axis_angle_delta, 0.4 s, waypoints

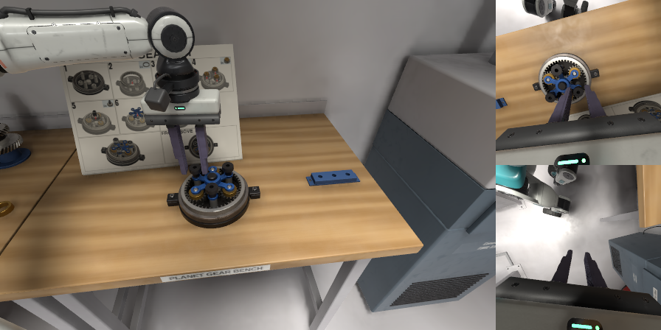R 302 -312 968, 0 0 -100, 99 10 0, 30. L 467 287 936, 0 0 -100, -41 91 0, 33. Base. Head 22 40. Camera 149 32 1272, 71 29 -65, 38 -93 0

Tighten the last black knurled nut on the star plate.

right position: 0.0 0.0 0.0
left position: 0.0 -0.1 0.0; rotation: -0.01 -0.01 1.00 50.6
base: 0.0 0.0 0.0
head: -0.1 0.0
